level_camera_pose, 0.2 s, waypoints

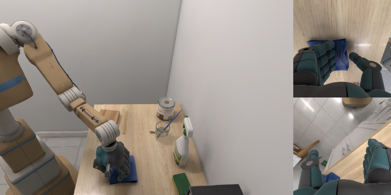R -389 649 44, 0 100 0, 65 0 76, 156, tips 0 -96 181, 43 93 184, 14 93 184, -14 93 184, -43 93 184. L -115 803 440, 2 100 -1, -100 1 -7, 46, tips 0 37 180, 43 -35 183, 14 -35 183, -14 -35 183, -43 -35 183. Camera 1757, 4 63 77, 100 -6 0
R403662261500600500565500576156t500500500i500500500m500500500r500500500l500500500 L471701360502600499400501493046t500500500i500500500m500500500r500500500l500500500

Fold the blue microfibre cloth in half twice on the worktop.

L471702360502600499400502493044t500498500i500501500m500501500r500501500l500501500
